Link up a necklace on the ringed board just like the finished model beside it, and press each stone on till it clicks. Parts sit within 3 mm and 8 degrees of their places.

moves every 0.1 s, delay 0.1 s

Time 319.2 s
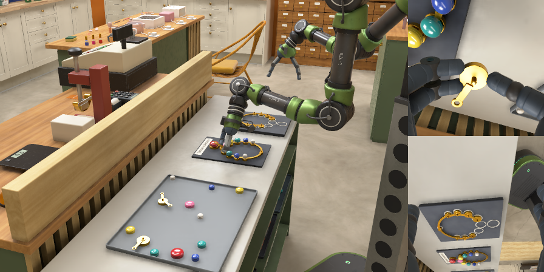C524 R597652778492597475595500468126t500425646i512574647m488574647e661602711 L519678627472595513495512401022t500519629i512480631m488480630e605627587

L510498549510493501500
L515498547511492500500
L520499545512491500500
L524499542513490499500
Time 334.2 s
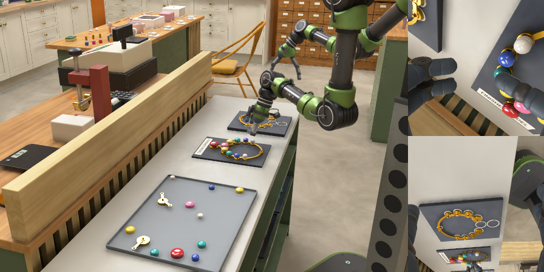C524 R597652779492597475595500468126t500425646i512574647m488574647e661602711 L543676669466580549483545413038t500528630i512473631m488473631e609626582

L466499449480517515500
L463499447480513512500
L462500446481510509500
L463501446482509506500
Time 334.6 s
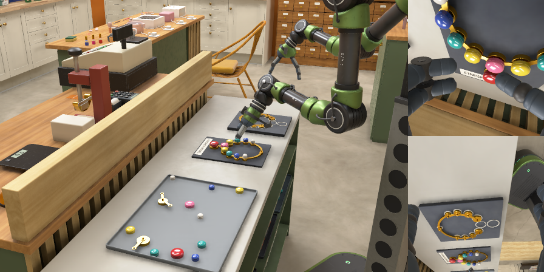C524 R597652778492597475595500468126t500425646i512574647m488574647e661602711 L531676652461584537459520411038t500528630i512473631m488473631e613626578

L463501445482508504500
L462501444482508501500
L461501443482508500500
L461501444483509498500
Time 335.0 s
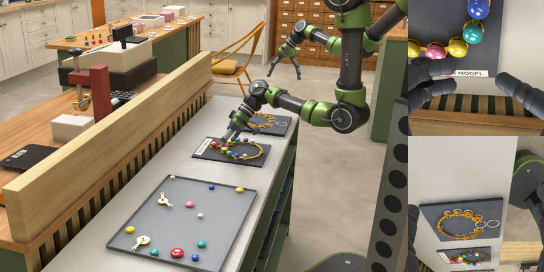C524 R597652779492597475595500468126t500425646i512574647m488574647e661602711 L516677630462590521448498414038t500528630i512473631m488473631e615626580

L463501444484509497500
L465501446486510495500
L466502446487510494500
L465503445488510493500
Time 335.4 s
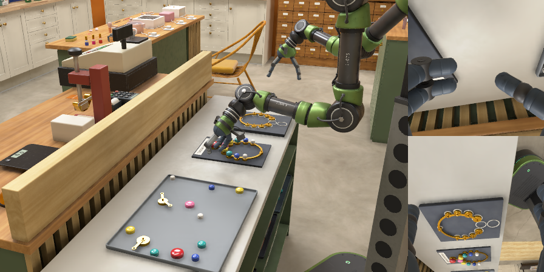C524 R597652779492597475595500468126t500425646i512574647m488574647e661602711 L504677611469595509438487423038t500528630i512473631m488473631e612626584

L464502444489511493500
L463501444491511493500
L463500444493511492500
L462500445494511492500
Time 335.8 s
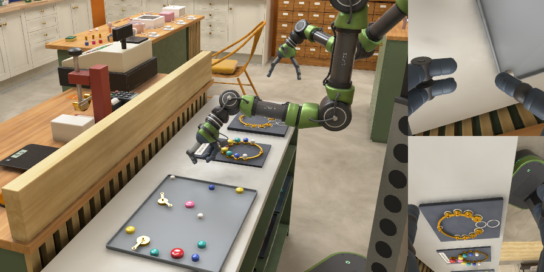C524 R597652779492597475595500468126t500425646i512574647m488574647e661602711 L494678594478597503428485432038t500528630i512473631m488473631e602626588

L462500445495512492500
L462500446496512493500
L463499446497512493500
L464499447498512494500
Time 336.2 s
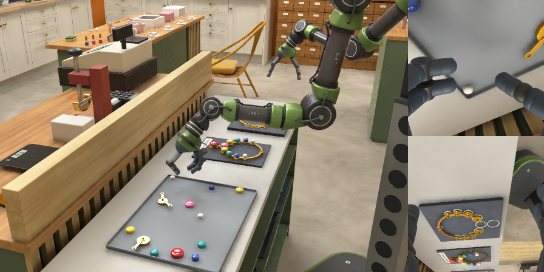C524 R597652778492597475595500468126t500425646i512574647m488574647e661602711 L479679573489599500417491445038t500528630i512473631m488473631e586625586

L467501449498511494500
L474510457499509495500
L481518468499507495500
L491523482500504496500
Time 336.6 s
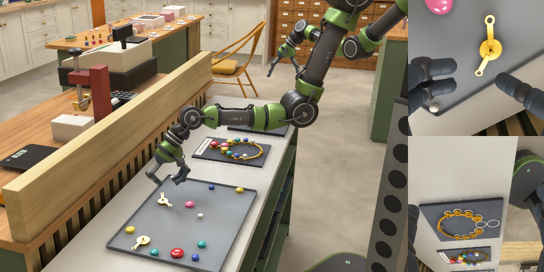C524 R597652778492597475595500468126t500425646i512574647m488574647e661602711 L470681559496600500411496455038t500528630i512473631m488473631e572620581

L496521492500502497500
L501515498
L501507500500500499500
hold
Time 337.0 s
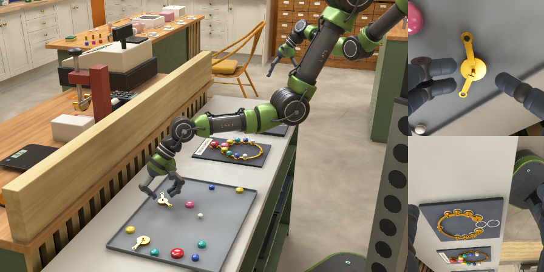C524 R597652778492597475595500468126t500425646i512574647m488574647e661602711 L468688556500600500410500457038t500528630i512473631m488473631e568618579

L501500500
hold
hold
L501499500
